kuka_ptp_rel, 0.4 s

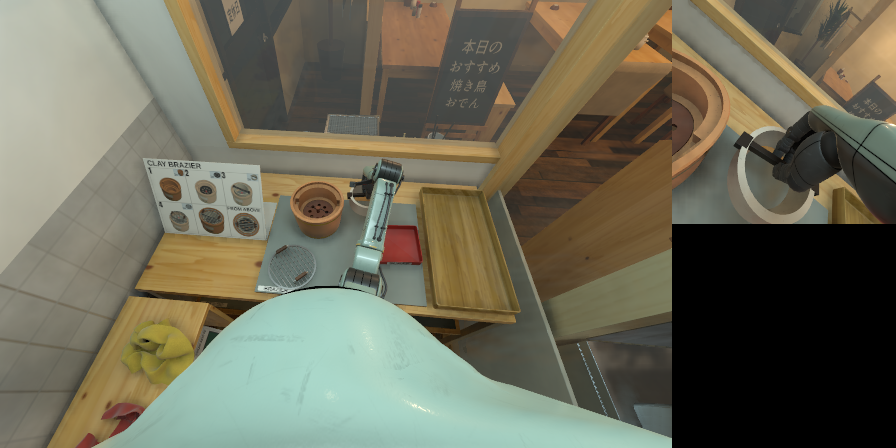R joints 22 28 81 11 -74 -17, 721 -198 125, 0 0 -100, 100 -8 0, 4, tips 20 43 148, 31 65 150, 9 66 149, -14 51 67. Torso joints 709. Camera 101 -7 876, 54 -6 -84, -10 -99 0

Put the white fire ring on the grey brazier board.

PTP_REL {A1 0.21, A2 -1.00, A3 -6.68, A4 1.19, A5 7.43, A6 -2.37}
GRIP(0.0)
